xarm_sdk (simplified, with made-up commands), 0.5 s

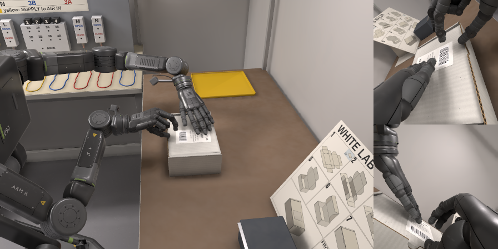R 551 42 110, 77 1 -64, 64 1 77, 24, tips 14 25 125, 24 64 125, 6 64 125, -10 41 66, -22 39 59. L 620 142 52, 6 -13 -99, -35 92 -14, 30, tips 55 -104 75, 27 -143 98, 5 -155 100, -18 -144 98, -40 -124 85. Base. Camera 554 -842 720, 5 83 -56, 100 -7 -1
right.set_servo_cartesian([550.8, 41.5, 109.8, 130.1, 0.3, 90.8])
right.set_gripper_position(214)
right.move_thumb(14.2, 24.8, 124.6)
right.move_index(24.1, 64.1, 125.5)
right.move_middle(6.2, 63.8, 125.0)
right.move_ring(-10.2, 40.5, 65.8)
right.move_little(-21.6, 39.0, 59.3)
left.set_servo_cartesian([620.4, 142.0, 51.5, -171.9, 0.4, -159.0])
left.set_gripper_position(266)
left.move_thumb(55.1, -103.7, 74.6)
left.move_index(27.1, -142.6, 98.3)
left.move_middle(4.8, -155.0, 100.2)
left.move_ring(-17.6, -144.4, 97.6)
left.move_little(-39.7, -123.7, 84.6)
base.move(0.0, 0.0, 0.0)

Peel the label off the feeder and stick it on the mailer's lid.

right.set_servo_cartesian([568.1, -14.9, 103.9, 130.1, 0.4, 90.8])
right.set_gripper_position(176)
right.move_thumb(15.1, 28.5, 124.4)
right.move_index(24.1, 64.2, 125.5)
right.move_middle(6.1, 63.9, 124.9)
right.move_ring(-10.3, 40.8, 65.6)
right.move_little(-21.3, 39.0, 59.0)
left.set_servo_cartesian([619.0, 143.0, 45.0, -174.0, 0.1, -159.2])
left.set_gripper_position(125)
left.move_thumb(54.8, -103.8, 74.6)
left.move_index(26.7, -143.3, 96.7)
left.move_middle(4.7, -144.7, 110.4)
left.move_ring(-17.4, -143.1, 99.1)
left.move_little(-39.8, -124.7, 83.8)
base.move(0.1, 0.2, 0.0)
